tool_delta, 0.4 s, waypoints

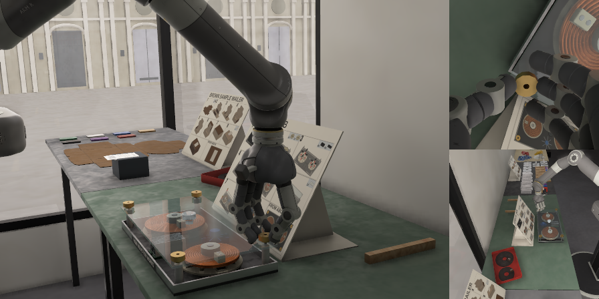R 69 354 972, -4 100 1, -79 -3 61, 21, tips 0 -20 176, 30 14 176, 0 23 179, -30 14 177. Base. Camera 1292, -1 19 98, 100 4 0

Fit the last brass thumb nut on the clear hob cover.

R501502501499497604485t500507498i500500500m500487496r500501500 B500500500
